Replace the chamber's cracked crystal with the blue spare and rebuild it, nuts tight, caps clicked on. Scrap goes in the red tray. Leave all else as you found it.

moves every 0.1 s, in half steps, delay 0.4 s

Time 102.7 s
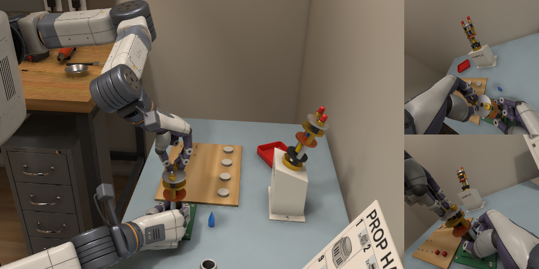C530 R483653437515536592599488488007t522531624i517563625m506543572r490540564l479539558e380640356 L483628443502600501413502450011t514466624i524441625m506440625r490457556l478458550e457573512

L504502503501610502500r500501505l500502504e504506606
L505504502499612503500r500501503l501501506
L507502501498606501500r500502504l500501504
L506504499498600501500m501499500l501501504e495516565
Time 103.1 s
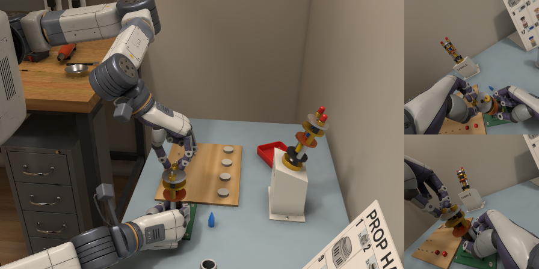C530 R483653437515536592599488488007t522531624i517563625m506543572r490540564l479539558e379640356 L483628443502600500400502507015t514468624i524439625m506438625r490458558l478459552e459572528

L506502499498594501500l500500502
L506502499498590501500r500500502l500500502
L507504501499586503500
L507504501501588502500e505540488
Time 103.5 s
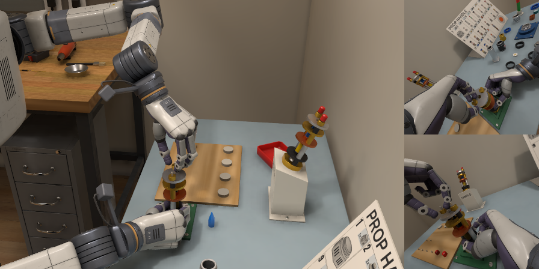C530 R483653437515536592599488488007t522531624i517563625m506543572r490540564l479539558e379640356 L483628443502600499431502572016t515469624i524438625m506438625r490460563l478461558e459575545

L508504498500590500500r500499501
L507502496500594500500e509536451
L505506497500602500500e508532427
L505502497500606500500
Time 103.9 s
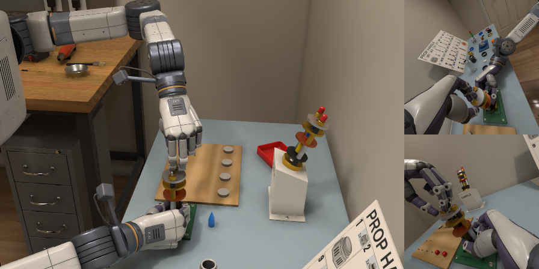C530 R483653437515536592599488488007t522531624i517563625m506543572r490540564l479539558e379640356 L483628444500600499485501599016t515469624i524438625m507437625r490460565l478461560e459582547

L505504497500602500500
L505506497500590500500t500495500i500505500m500504500
R500526500 L504508498501572502500
L504506498503550501500t500495500i500505500m500505500e491482433
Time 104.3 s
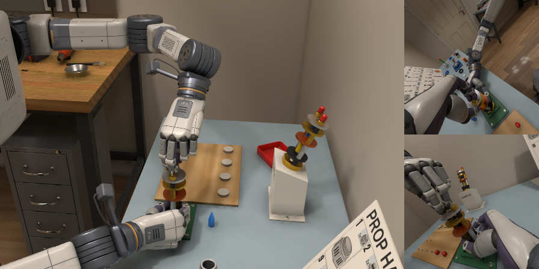C530 R483653437515536592599488488007t522531624i517563625m506543572r490540564l479539558e380640356 L484628444500600498550502587016t515469624i524438625m507438625r490460566l478461560e460588534

L504506500502526499500t500499500i500506500m500505500
L506504499502504499500i500506500m500499501
L504506500500484500500t500495498i499502499m499501499l501500499
L505506502500466500500t501489497i498503498m499503498r500500498l501499498
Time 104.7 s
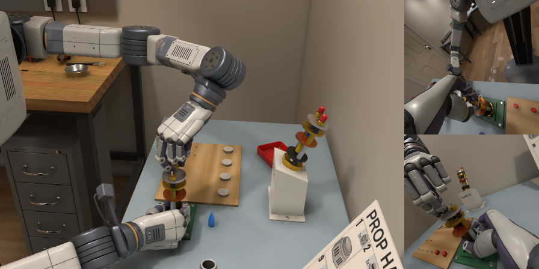C530 R483653437515536592599488488007t522530624i517563625m506543572r490540564l479539558e380640356 L483628443498600498586503551009t515466625i524442626m507441625r490460566l478461560e459588516

L505506502500448500500t501485495i498504497m499506497r500500497l501500497e511502571
L504504500500432500500t501489497m500505498
L504502498500414500500t502492498m500504498r500500497l501500497
L504504498500402500500r500500497e498484602
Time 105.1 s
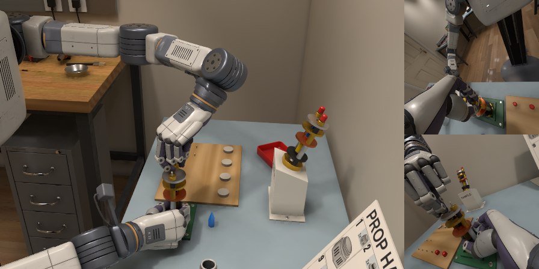C530 R483653437515536592599488488007t522531624i517563625m506543572r490540564l479539558e380640356 L483628443499600499582502557007t515465624i524444626m506442625r490460566l479461559e459588519

L504502500498400501500l500500498
L504502500498400501500t502490497m500505498r500500497l500500498
L504504498498408501500t502489496i499506498m500506498l500500498e489440548
L504504498498414501500t502489496r500499497l500499498
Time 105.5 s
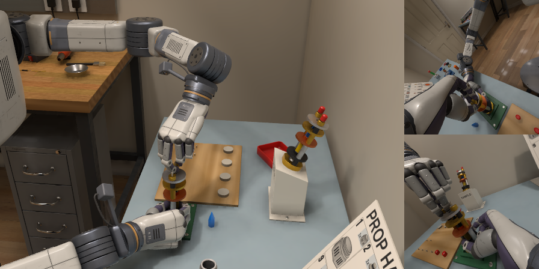C530 R483653437515536592599488488007t522531624i517563625m506543572r490540564l479539558e380640356 L483628443500600499540501592006t515464624i524444625m506442625r490460562l479461556e460586537

L504502498498420501500i498507497l500499498
L504504498501420502500m500506497e494456492
L504504498501418502500t501493498i498505498m500505498r499499498l500499498e501486479
L505504497500410500500t501492497i499506498
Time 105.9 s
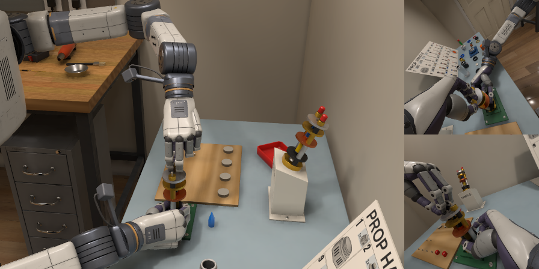C530 R483653437515536592599488488007t522531624i517563625m506543572r490540564l479539558e380640356 L483628444501600499484502599005t515463624i524444625m506442625r491460559l479461554e459579546

L505504497500400500500t501491497i499507498m499506497l500499499
L504502495500394500500t502489497r500498499
L505504497500394500500t501491497i498506498
L505502497500394500500t501493498i498505498m500504498e494484404
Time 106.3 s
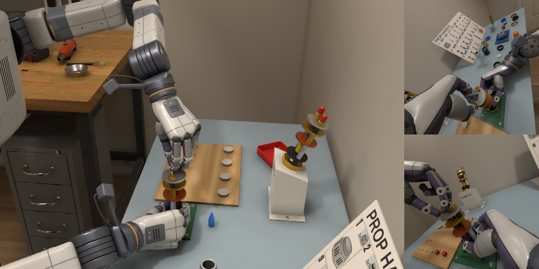C530 R483653437515536592599488488007t522530624i517563625m506543572r490540564l479539558e380640356 L483629443501600499429502570005t515463624i524443625m507442625r490459556l478459551e458570544

L505502497500396500500t502491497
L504502498500404500500t502492498
L504504498501418502500m500503499e494532427
L504504500501438502500m500504499
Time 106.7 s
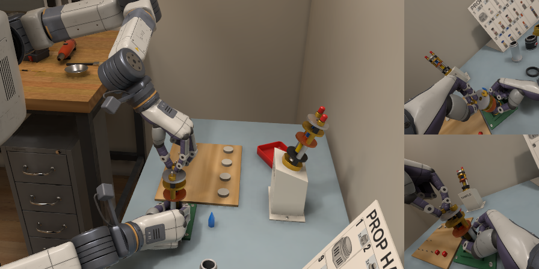C530 R483653437515536592599488488007t522531624i517563625m506543572r490540564l479539558e380640356 L483628443502600500400502507005t515464624i524444625m506442624r490457556l478458551e458566527

L504504500501456502500t501492498
L503504501502476499500
hold
L504504498500498500500
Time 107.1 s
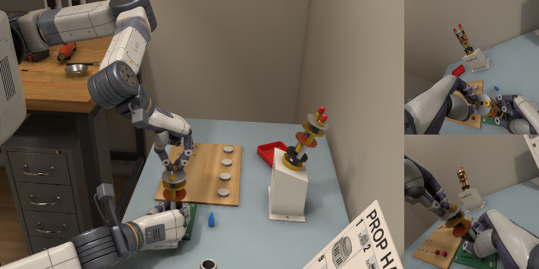C530 R483653437515536592599488488007t522530624i517562625m506543572r490540564l479539558e380640356 L483628443501600500413501451006t515464624i524444625m506442625r490457556l478458551e456570512

Lt501490497i499506498m500505498
Lt501489496i499507498m500505497
L503504501501502502500t501494498i499504499m500503499
L504502500501504502500t500499500i499500500m500501500
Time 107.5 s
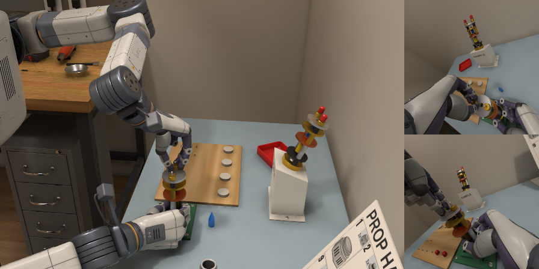C530 R483653437515536592599488489007t522530624i517562625m506543572r490540564l479539558e380640356 L483628443502600501419502442006t515464624i524443625m506442625r490457556l478458551e456571509

L504502500501512502500t500503500i499498499m500498500
L504500500500526500500t500504500i500496500m500496500
L503498501500546500500t500504500e511502544
L504498503500568500500m500497500
L505500502500588500500i500498500m500499500r500501502l500501502e516512584
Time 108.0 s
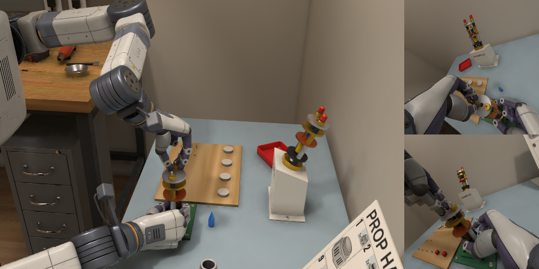C530 R483653437515536592599488488007t522530624i517563625m506543572r490540564l479539558e380640356 L483628443501600501418502443007t515464624i524443626m506442625r490457556l478458551e456571510

L505502502500602500500r500504503l501503503
L504502500498608501500r500501505l500502505
L504502500499610503500r500501503l500501503
L505502502501610502500r500499505l500500502e498522589
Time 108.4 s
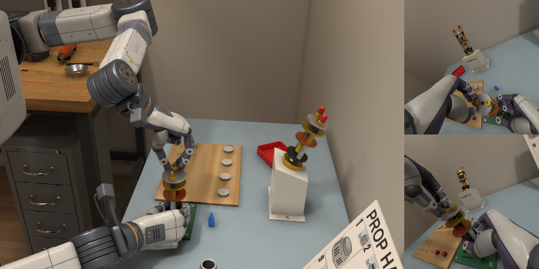C530 R483653437515536592599488488007t522531624i517563625m506543572r490540564l479539558e380640356 L483628443502600501405502468014t515468624i524439625m506438625r490457556l478458551e457571517

L505502502498604501500r500501505l501500502
L506502499498600501500
L506504499498594501500r500500502
L508502498498590501500r500500501l500500502
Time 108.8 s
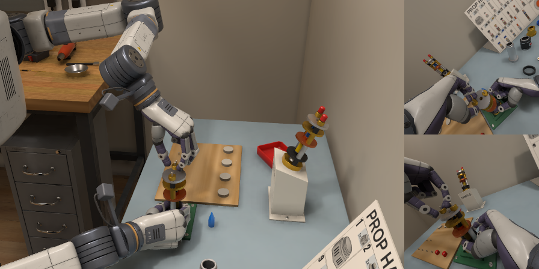C530 R483653437515536592599488488007t522530624i517563625m506543572r490540564l479539558e380640356 L483628443502600500412501548016t515469624i524438625m506438625r490459561l478461555e459575541

L508504498498592501500r500500501
L506504499500592500500l500500502e508532471
L506504499500596500500
L506502499500604500500
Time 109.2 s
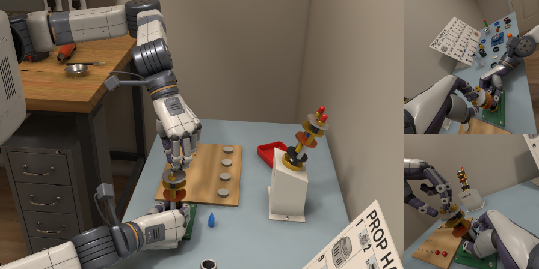C530 R483653437515536592599488488007t522531624i517563625m506543572r490540564l479539558e380640356 L483627444501600499461501592016t515469624i524438625m506438625r490460565l479461557e459582548

L505504497501608502500
L504504495500604500500e500504390
L504506495500590500500t500495500i500505500m500505500
L504506498500570500500
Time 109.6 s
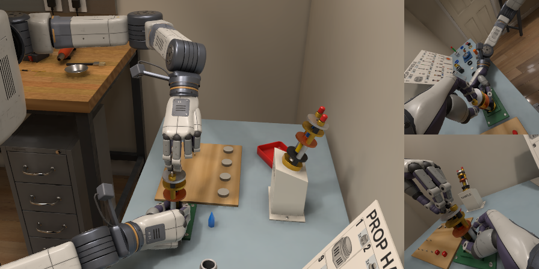C530 R483653437515536592599488488007t522531624i517563625m506543572r490540564l479539558e380640356 L484627444500600498524502597016t515469624i524438625m506438625r490460566l479461559e460589539

L504506498500550500500t500495500i500505500m500505500e491482435
L506506499502526499500t500499500i500505500
L506504499502504499500i500505500m500499500
L504506500503484501500t500495498i499502499m500502499
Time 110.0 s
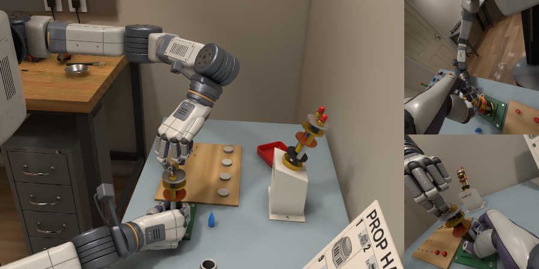C530 R483653437515536592599488488007t522530624i517563625m506543572r490540564l479539558e380640356 L484628443499600498579502562012t515467625i524440626m506440625r490460566l479461559e459589519

L505506502500466500500t501490497i499503498m500504498r500500498l500500499
L505504502500448500500t501489497m500505498r500500497l501500497
L505504502500432500500i499504498e509504588
L504504500500414500500t501490497i499505498m499506498r500500497
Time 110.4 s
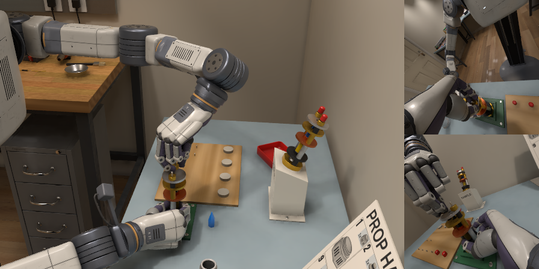C530 R483653437515536592599488488007t522531624i517563625m506543572r490540564l479539558e380640356 L483628443499600498587502550008t515466625i524444626m506442625r490460566l479461559e459588516

L504504500500402500500t502489496i498506498m499507497r500500497l501500498e502482600
L503502501498398501500t502488496l500500498
L502502499498402501500r500500497l500500498
L504504498498408501500i499507497r500500497l500500498
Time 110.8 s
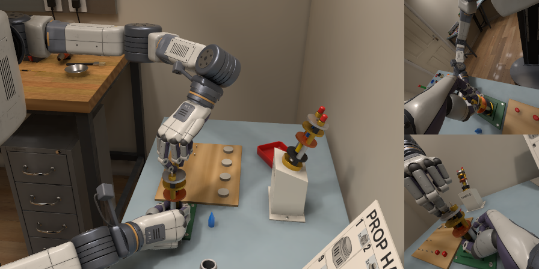C530 R483653437515536592599488488007t522531624i517563625m506543572r490540564l479539558e380640356 L484628443499600499562501578006t515464624i524443625m507442625r490460563l479461557e460588532

L504504498500414500500t501489496l500499498e490432525
L504502498500416500500
L504504498500416500500t501490497i498506498m500505498r499499498l500499498e496464493
L504504498498412501500t501491498e503496479
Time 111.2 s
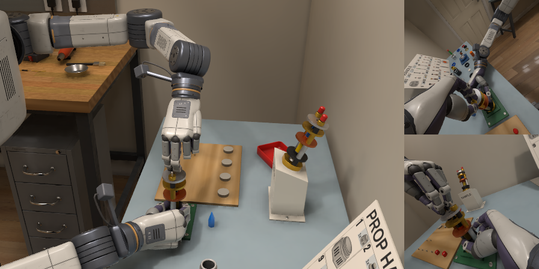C530 R483653437515536592599488488007t522531624i517563625m506543572r490540564l479539558e380640356 L483628444500600499499501600005t515463624i524443625m506443625r490460560l479461554e459581546

L504504498498408501500t501490497l500499499
L504502498500400500500t501489496i498507498m500506497r500499499l500499499
L505504497500396500500r500498499
L505504497500394500500e498480409
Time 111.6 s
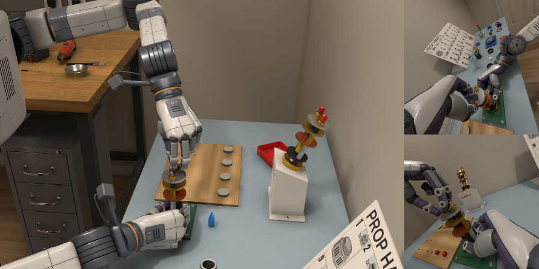C530 R483653437515536592599488488007t522531624i517563625m506543572r490540564l479539558e380640356 L483628443502600499444502583005t515463624i524443625m506443625r490460558l479460552e458573546

L505504497501394502500t501491497i499506498m500505498
L505502497501398502500t501492498i499505498m500504499
L505502497501408502500
L504504498502424499500t501491497e492528428
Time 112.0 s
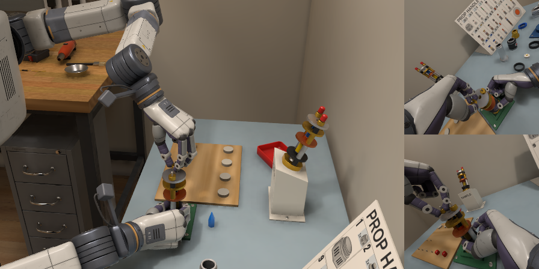C530 R483653437515536592599488488007t522531624i517563625m506543572r490540564l479539558e380640356 L483628443502600499404502529005t515463624i523443625m506443625r490458556l478459551e459570532

L504504498502442499500t501491497i499504499
L504504500500458500500
L504504500501478502500t501490497i499505498
Lt501492498i499505498
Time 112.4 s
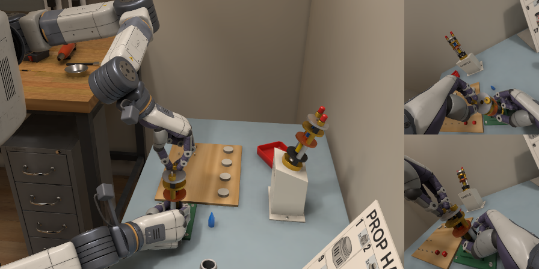C530 R483653437515536592599488488007t522531624i517563625m506543572r490540564l479539558e380640356 L483628443502600500407502464006t515464624i524444625m506443625r490458556l478459551e457572515

hold
hold
L504502500500502500500t500494498i499503499m500503498
L504502500500506500500t500498500i500501500m500501500
